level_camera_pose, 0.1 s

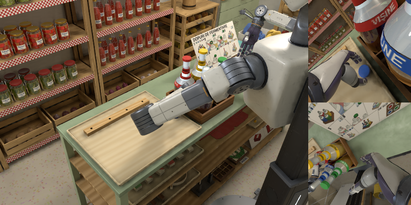R 489 693 1408, -48 33 -81, -1 92 39, 96, tips 15 -12 123, 21 106 124, 4 106 125, -13 107 122, -28 104 102. L 110 926 1139, 6 100 4, 56 0 -83, 59, tips 15 -10 124, 24 -84 126, 6 -84 125, -10 -40 66, -21 -39 60. Base. Camera 963, 0 61 80, 100 0 0
R622673602452533419499592539096t500500500i500500500m500500500r500500500l500500500 L528731535506600504556500417059t500500500i500500500m500500500r500500500l500500500 B500500500

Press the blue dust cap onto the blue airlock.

L528734535506600504556500417060t501500500m500500499r500500499l500500499
